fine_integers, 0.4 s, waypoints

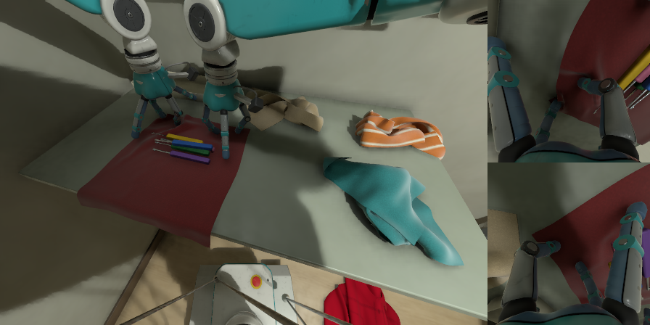R 468 42 782, 0 0 -100, -4 100 0, 37, tips 0 -26 123, 93 0 111, 0 25 122, -96 0 109. L 515 200 783, 0 0 -100, -55 -84 0, 39, tips 0 27 123, 96 0 108, 0 -26 123, -96 0 108. Base. Head 0 52. Camera 152 0 1054, 61 0 -79, 0 -100 0
46806,4178,78224,667,-31401,-13,3703,0,-2570,12259,9342,0,11103,0,2473,12248,-9551,0,10896,51484,19983,78264,-30079,9004,-28,3913,0,2670,12302,9648,0,10830,0,-2583,12293,-9608,0,10833,0,0,0,3,9084

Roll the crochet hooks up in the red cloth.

46827,4176,78223,517,-31378,-22,3941,0,-2669,12285,9721,0,10739,0,2739,12368,-9633,0,10823,51467,19888,78111,-30098,8912,-68,73,0,728,11494,9148,0,11230,0,142,10992,-9109,0,11233,-28,0,-1,-18,9084
